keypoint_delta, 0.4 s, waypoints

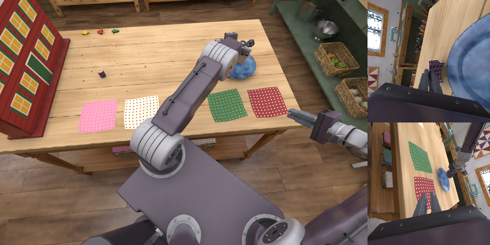R 437 606 338, -47 50 73, -8 -84 53, 12. L 205 622 779, -8 48 87, 5 88 -48, 6. Camera 698, 0 90 44, 100 0 0

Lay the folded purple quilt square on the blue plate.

L549530434501521484500516493
